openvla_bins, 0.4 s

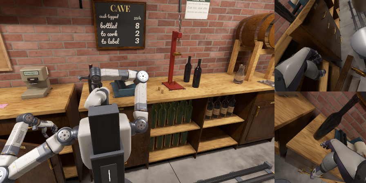R -317 25 1143, -1 92 39, -25 -38 89, 96, tips 15 -12 123, 21 106 124, 4 106 125, -13 107 122, -28 104 102. L -632 317 1087, -3 89 46, -67 32 -67, 31, tips 15 -24 125, 21 -70 125, 4 -70 125, -12 -70 122, -28 -73 109. Base. Camera 1480, 1 -92 -39

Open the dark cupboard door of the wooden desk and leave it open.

128 128 128 128 128 128 255 128 128 128 128 128 128 128 128 128 128 128 128 128 128 128 119 169 130 115 108 116 84 128 128 128 128 128 128 128 128 128 128 128 128 128 128 128 128 128 128
